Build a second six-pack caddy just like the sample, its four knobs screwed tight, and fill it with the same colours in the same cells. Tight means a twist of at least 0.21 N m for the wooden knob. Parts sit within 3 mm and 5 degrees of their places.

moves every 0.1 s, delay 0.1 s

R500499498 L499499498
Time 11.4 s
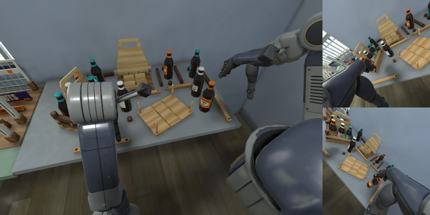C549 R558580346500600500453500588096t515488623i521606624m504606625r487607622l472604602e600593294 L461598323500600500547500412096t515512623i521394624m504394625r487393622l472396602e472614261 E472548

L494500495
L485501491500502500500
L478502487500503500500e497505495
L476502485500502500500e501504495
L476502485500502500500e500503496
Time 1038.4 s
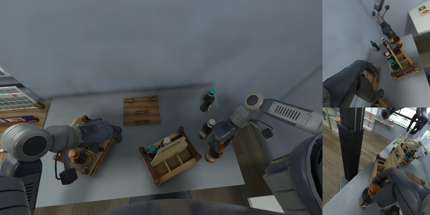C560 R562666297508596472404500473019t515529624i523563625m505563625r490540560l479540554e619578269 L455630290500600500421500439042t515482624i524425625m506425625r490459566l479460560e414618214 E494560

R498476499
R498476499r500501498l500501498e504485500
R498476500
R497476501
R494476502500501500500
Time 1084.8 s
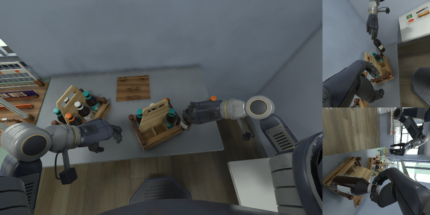C560 R527636323470571564410500457019t515529624i524565626m506561625r490543556l478542551e602608238 L455630290500600500421500439042t515482624i524425625m506425625r490459566l479460560e414619215 E494560

R477502484500499500500e512488506
R477503486e510490509
R478503488e509492512
R478504489e508494515
R479504491e506496518
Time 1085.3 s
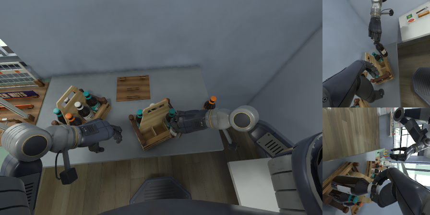C560 R515639316470571563410500457019t515529624i524565626m506561625r490543556l478542551e608603244 L455630290500600500421500439042t515482624i524425625m506425625r490459566l479460560e414618215 E494560

R481503495e503498521
R483503501e501500523
R485503506e497503522
R486502510e492508518
R487502512
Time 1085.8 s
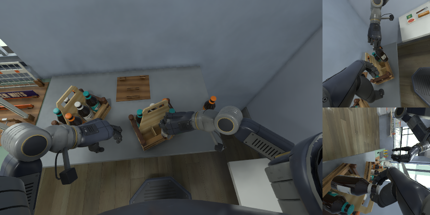C560 R506641317470571563410500457019t515529624i524565626m506561625r490543556l478542551e608603254 L455630290500600500421500439042t515482624i524425625m506425625r490459566l479460560e414619215 E494560

R488502513
R488502512
R490501508
R496500503
hold
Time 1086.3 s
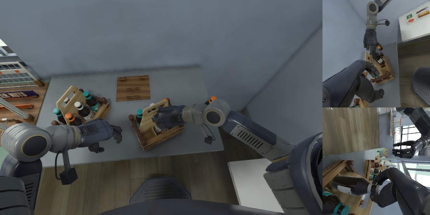C560 R500643324470571563410500457019t515529624i524565626m506561625r490543556l478542551e601609262 L455630290500600500421500439042t515482624i524425625m506425625r490459566l479460560e414618214 E494560

hold
hold
hold
hold
R498499502i498484495m500490496
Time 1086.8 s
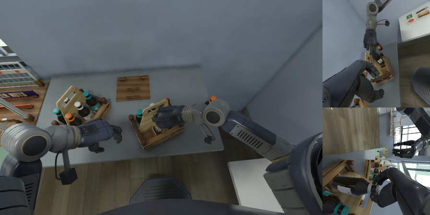C560 R500643324470571563410500457019t515529624i524565626m506561625r490543556l478542551e601609262 L455630290500600500421500439042t515482624i524425625m506425625r490459566l479460560e414618214 E494560

R496500505499500500500
R496501507
R496502508498500499500
R495503508
R495504507499500499500
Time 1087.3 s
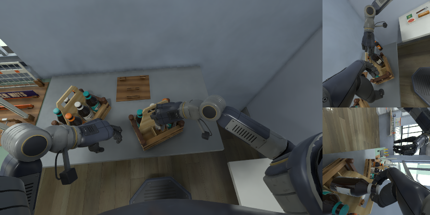C560 R498645328470573562410500457019t515529624i525565626m507561625r490543556l478542551e599610266 L455630290500600500421500439042t515482624i524425625m506425625r490459566l479460560e414618214 E494560

R496504505
R498505502
R500503500
hold
hold
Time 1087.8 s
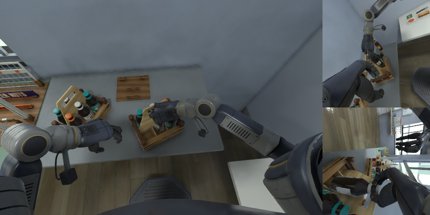C560 R497648330471574561410500456019t514529624i525565626m507561625r490543556l478542551e597611269 L455630290500600500421500439042t515482624i524425625m506425625r490459566l479460560e414618214 E494560

R500498499
R499499498
R498501498t503526491
R499502498
R500503498
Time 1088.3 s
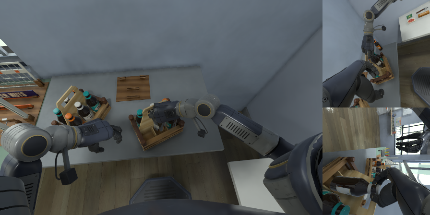C560 R496648330471574561410500457019t515529624i525565626m507561625r490543556l478542551e596612269 L455630290500600500421500439042t515482624i524425625m506425625r490459566l479460560e414618214 E494560

R501504498
R500505498
R500504498
R500504499
R500504499
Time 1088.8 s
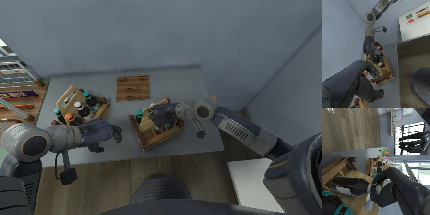C560 R496652330471573561410500456019t515529624i525565626m507561625r490543556l478542551e596612268 L455630290500600500421500439042t515482624i524425625m506425625r490459566l479460560e414618214 E494560

R500504499
R501504499
R501504498
R500504498t504526491
R500504498
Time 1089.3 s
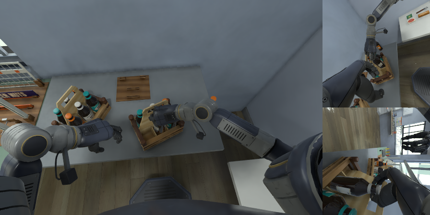C560 R496655330471573561410500457019t515529624i525565626m507561625r490543556l478542551e596613268 L455630290500600500421500439042t515482624i524425625m506425625r490459566l479460560e414618214 E494560

R500504498e497503497
R501504499
R500504498
R500503498
R500503498
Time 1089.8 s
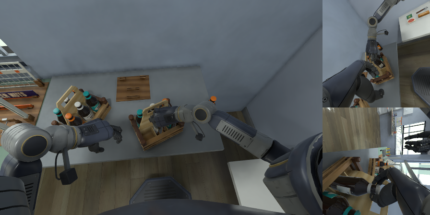C560 R496658330471573561410500457019t516529624i525565626m507561625r490543556l478542551e595613267 L455630290500600500421500439042t515482624i524425625m506425625r490459566l479460560e414618214 E494560

R500504499
R500504499
R500503498
R500504498
R501504498
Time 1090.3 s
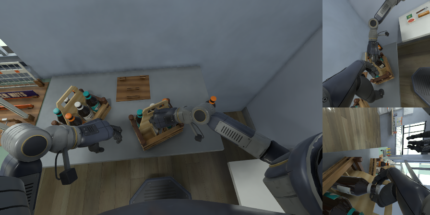C560 R496660330471573561410500456019t516529624i525565626m507561625r490543556l478542551e594614266 L455630290500600500421500439042t515482624i524425625m506425625r490459566l479460560e414618214 E494560

R501504499
R500503499
R500504499
R501504499
R501504498
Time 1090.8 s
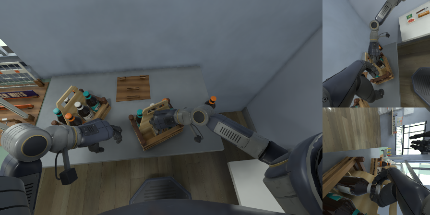C560 R496664330471574561410500457019t516529624i525565626m507561625r490543556l478542551e594614266 L455630290500600500421500439042t515482624i524425625m506425625r490459566l479460560e414618214 E494560

R500504498
R500504498
R500504499
R500504499
R501498498
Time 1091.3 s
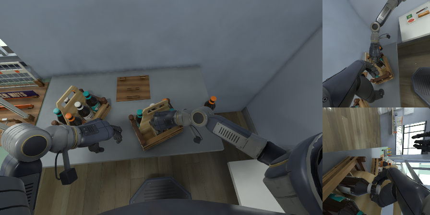C560 R496666331470573561410500457019t515529624i525565626m507561625r490543556l478542551e593615266 L455630290500600500421500439042t515482624i524425625m506425625r490459566l479460560e414618214 E494560

hold
hold
hold
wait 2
R500499499t501517495i497489497m499494498
Rt500504499i499497499m500498499
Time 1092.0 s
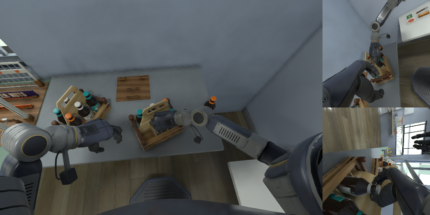C560 R496666330471574561410500457019t516529624i525565626m507561625r490543556l478542551e594615266 L455630290500600500421500439042t515482624i524425625m506425625r490459566l479460560e414618214 E494560

Rt500499500i500501500m500501500
Rt500498500i501502500m500502500
Rt500497500i500504500m500504500
R500500498t500496500i500505500m500507500r500500501l500500501
Rt500489500i500509500m500513500r500500503l500499504
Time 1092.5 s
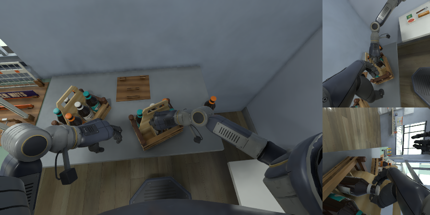C560 R496666331471573561410500457029t515524625i524570626m507566626r490543556l478542551e594615266 L455630290500600500421500439042t515482624i524425625m506425625r490459566l479460560e414618214 E494560

Rt500489500i500507500r500499503l500499503
Rt500494500m499506500r500498506l501498505
Rt499500500i499501500r500499504l500500503
Rr500500504l500500503
Rt500502500r500500502l500500502
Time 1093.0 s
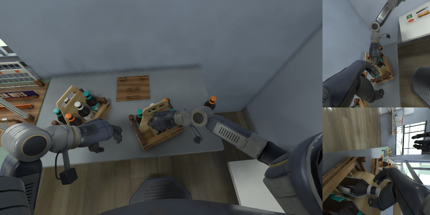C560 R496666330471573561410500457046t515516625i524576626m506576626r490541562l478540557e594615266 L455630290500600500421500439042t515482624i524425625m506425625r490459566l479460560e414618214 E494560

Rr500500502
Rr500500502
Rr500500502l501500501
hold
Rr500499501
R501497499l500499501
R502488498
R503481497
R504479497
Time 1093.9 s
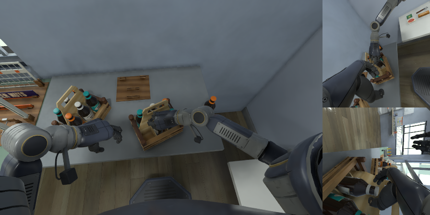C560 R497662330471573561410500456044t515517625i524576626m506576626r490540566l479539560e595614266 L455630290500600500421500439042t515482624i524425625m506425625r490459566l479460560e414618214 E494560

R507481499
R512484501500501501500
R517488502500503501500
R522493504500504500500
R526495505501503500500
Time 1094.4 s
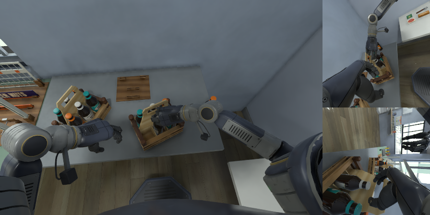C560 R502655330471573562409500458044t515517625i524576626m506576626r490540566l478539560e599611265 L455630290500600500421500439042t515482624i524425625m506425625r490459566l479460560e414618214 E494560

R530496506501503500500
R531496507501504500500
R532496508501504500500
R532496508501504501500
R533497508501505501500
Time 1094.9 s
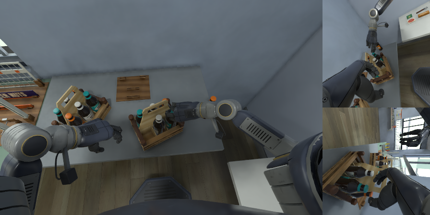C560 R518652335476572565406500465044t515517625i524576626m506576626r490540566l478539560e606605257 L455630290500600500421500439042t515482624i524425625m506425625r490459566l479460560e414618214 E494560

R533497509501505500500
R533497510501504500500
R533498512501504500500
R532500514500505500500
R531502516500506500500
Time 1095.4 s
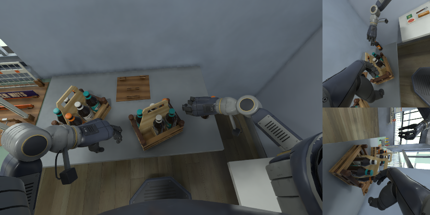C560 R538651341481571568404499474044t515517625i524576626m506576626r490540566l478539560e608603249 L455630290500600500421500439042t515482624i524425625m506425625r490459566l479460560e414618215 E494560

R529504518500506500500
R527504517500505500500
R525503516501504499500e501499506
R523503515501504499500e502498506
R522503514500505500500e501499506
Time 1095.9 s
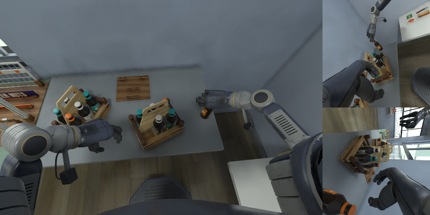C560 R553653350487571569402499482044t515517625i524576626m506576626r490540566l478539560e608603250 L455630290500600500421500439042t515482624i524425625m506425625r490459566l479460560e414618215 E494560

R521503512500504500500
R518503511500504500500
R515505510500503500500
R511510507500502500500
R507511504
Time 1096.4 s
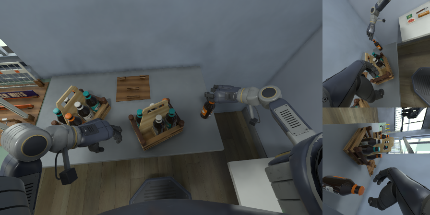C560 R564656358492571570401499489044t515517625i524576626m506576626r490540566l478539560e607604254 L455630290500600500421500439042t515482624i524425625m506425625r490459566l479460560e414618215 E494560

R503507501
hold
hold
hold
hold
R500503499501501499500
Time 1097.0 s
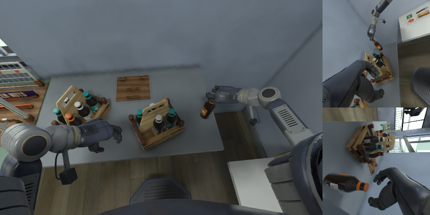C560 R566658359492571570401499490044t515517625i524576626m506576626r490540566l478539560e606605254 L455630290500600500421500439042t515482624i524425625m506425625r490459566l479460560e414618215 E494560

R500507499
R499510499
R498512499500500499500e497502503
R499514499e497503503
R499513499e495505502
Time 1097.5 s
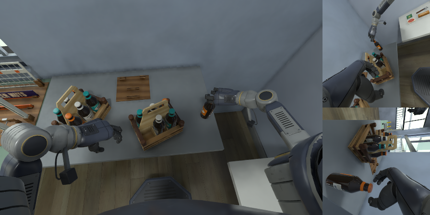C560 R565664359494571571400501491044t515517625i524576626m506576626r490540566l478539560e604607255 L455630290500600500421500439042t515482624i524425625m506425625r490459566l479460560e414618214 E494560

R499512499e495505502
R500510499
hold
R500501499
hold
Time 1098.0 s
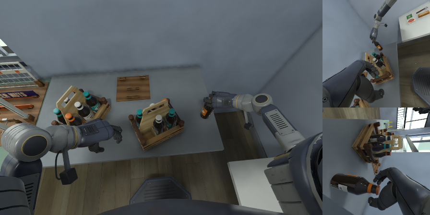C560 R566669359494571571400501491044t515517625i524576626m506576626r490540566l478539560e602609255 L455630290500600500421500439042t515482624i524425625m506425625r490459566l479460560e414618214 E494560

hold
Rt500505500i500494500m500495500
Rt500506500m500494500
Ri500493500m500494500
Rt500505500i500493500m500494500
Rt500505500i500493500m500494500
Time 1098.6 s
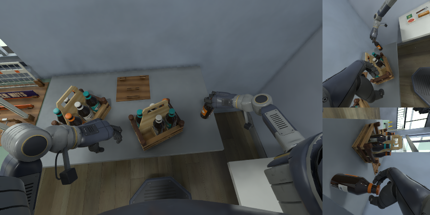C560 R566669359494571571400501491032t515522625i524569626m506570626r490540566l478539560e602609255 L455630290500600500421500439042t515482624i524425625m506425625r490459566l479460560e414618214 E494560

Rt500505500i500493500m500494500
Rt500505499i500499499m500494499
R500499499t500501500m500494500
Rm500495500
Rt500507499i499493499m500498499r500500499l500500499
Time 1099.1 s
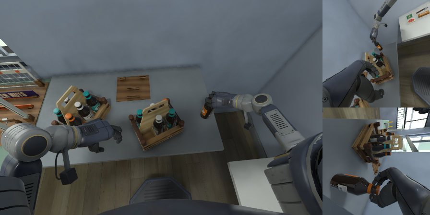C560 R565669359494571571400501491023t515525625i524566625m506562626r490540566l478539560e602609255 L455630290500600500421500439042t515482624i524425625m506425625r490459566l479460560e414618214 E494560

Rt501518495i499489498m500494496r500500497l501500498
Rt502527491i498486496m499491494l501500497
Rt502527490i498485495m499489494r500500497
R500498499m499489495r500500497l501500497
R500493499r500500497
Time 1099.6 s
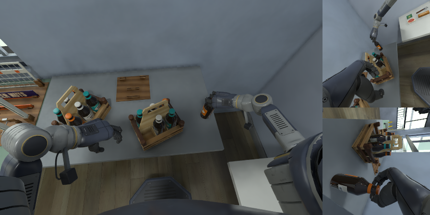C560 R565669359494571570400501491020t515528624i524565626m506561625r490540563l479539557e602609255 L455630290500600500421500439042t515482624i524425625m506425625r490459566l479460560e414618214 E494560

R500486499t502525491r500500497l501501498
R499482499r500501497l500500498
R498481497
R498481497r500501497l500500498
R499482498e508491500
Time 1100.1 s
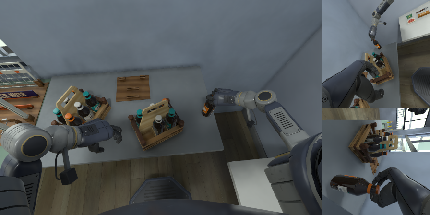C560 R565661359494571570400501491019t515528624i524564626m506561625r490541559l479539553e605606254 L455630290500600500421500439042t515482624i524425625m506425625r490459566l479460560e414618214 E494560

R500482498e508491500
R499482498r500501499l500501499e507492499
R498481499e506493500
R498481498e506493500
R497482497i497484494r500501499l500501499e506493499
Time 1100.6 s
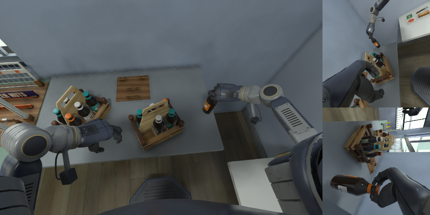C560 R565653358494571570400501491019t515528624i524564626m506561625r490542557l479540552e608603254 L455630290500600500421500439042t515482624i524425625m506425625r490459566l479460560e414618214 E494560

R495483496e505493499
R493484495e505493500
R492485495501498500500e504494500
R490486494501497500500e504495501
R487486493500497500500e503495501
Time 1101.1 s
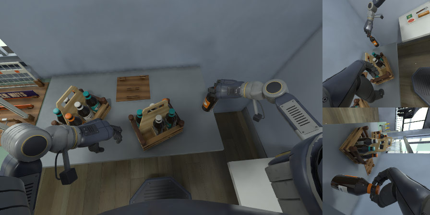C560 R562645357493570571401501489019t515528624i524564626m506561625r490542556l478541551e611599253 L455630290500600500421500439042t515482624i524425625m506425625r490459566l479460560e414618214 E494560

R485488492500497500500e503495501
R484488491500497500500e503495501
R483489490500496500500e503497502
R481490490500496500500e502497502
R481491489500496501500i498484495m500490496r499501500l500501500e502496502
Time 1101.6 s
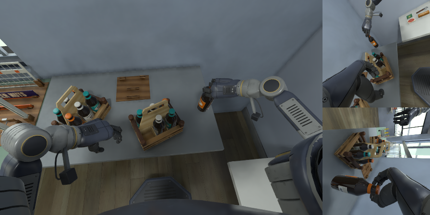C560 R552639353488571570402501482019t515528624i524564626m506561625r490542556l478541551e613596254 L455630290500600500421500439042t515482624i524425625m506425625r490459566l479460560e414618214 E494560

R481490487501496500500
R482490486501496500500
R483491485500496500500
R484492484500496500500
R485493483500496500500
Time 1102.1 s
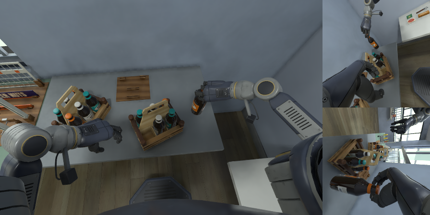C560 R543635346483570569403501475019t515528624i525564626m506561625r490543556l478542551e614595253 L455630290500600500421500439042t515482624i524425625m506425625r490459566l479460560e414618214 E494560

R486496481500496500500
R487498479500496500500e502498493
R487498477500496500500e502497491
R487499475500496500500e501498489
R487499475500496500500e500499489
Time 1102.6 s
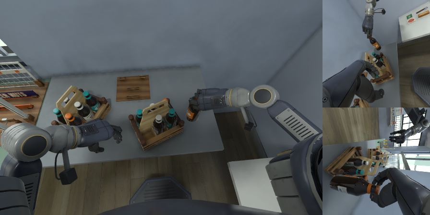C560 R536634336478571567405501468019t515528624i525564626m506561625r490543556l478542551e614594250 L455630290500600500421500439042t515482624i524425625m506425625r490459566l479460560e414619214 E494560

R488499476500496500500e500499490
R487498478500496500500e500498493
R485498481500496500500e500499496
R483498483t503525491i497483494
R481499485
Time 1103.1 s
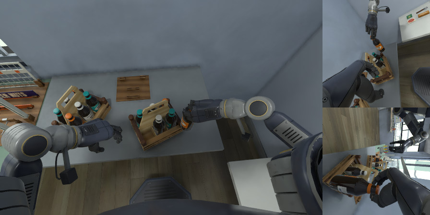C560 R528635325474570566408501462019t515528624i525564626m506561625r490543556l478542551e614594245 L455630290500600500421500439042t515482624i524425625m506425625r490459566l479460560e414618215 E494560

R480499486500499501500
R480499486
R480498487500500500500
R480499488
R479498488
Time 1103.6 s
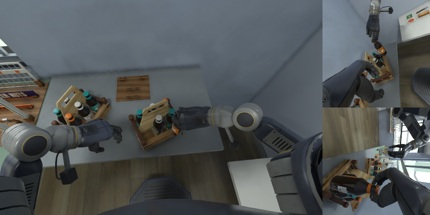C560 R516635318473571565408501461019t516528624i525564626m506561625r490543556l478542551e612597248 L455630290500600500421500439042t515482624i524425625m506425625r490459566l479460560e414618214 E494560

R479498488
R480499488
R481499489e493510509
R481499490e495507512
R482499491e491511509
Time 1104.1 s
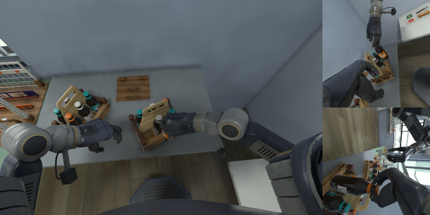C560 R507635313473571565408501461019t516528624i525564626m506561625r490543556l478542551e608602251 L455630290500600500421500439042t515482624i524425625m506425625r490459566l479460560e414618215 E494560

R483499492
R483499492
R483498494
R484498496
R485499498
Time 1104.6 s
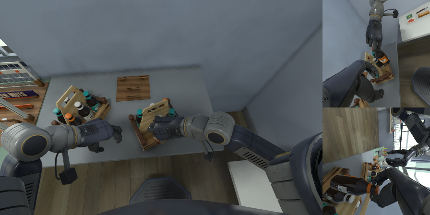C560 R497635310473571565408500461019t516528624i525564626m506561625r490543556l478542551e602610254 L455630290500600500421500439042t515482624i524425625m506425625r490459566l479460560e414619215 E494560

R486499500
R488499503e482513502
R489498505
R489498506
R489499507
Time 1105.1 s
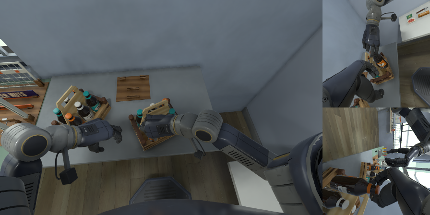C560 R489635313473571565408501461019t516528624i525564626m506561625r490543556l478542551e590618256 L455630290500600500421500439042t515482624i524425625m506425625r490459566l479460560e414619215 E494560

R490499509
R490498509t503524492i496482494m499491496
R491498509
R492498508
R495499504
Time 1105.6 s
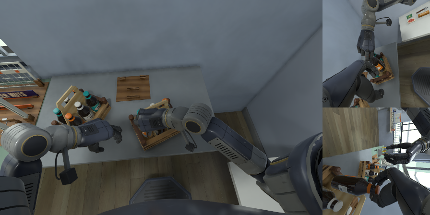C560 R484635318473571565408501461019t516528624i524564626m506561625r490543556l478542551e583623259 L455630290500600500421500439042t515482624i524425625m506425625r490459566l479460560e414618214 E494560

hold
hold
hold
hold
R501498499
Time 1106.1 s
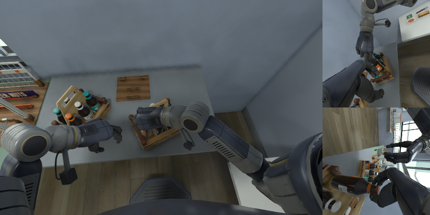C560 R483635319473571565408501461019t516528624i524564626m506561625r490543556l478542551e580624259 L455630290500600500421500439042t515482624i524425625m506425625r490459566l479460560e414618214 E494560

hold
hold
R500501500e495502498
R499503503499500500500e492503498
R499504504498500500500
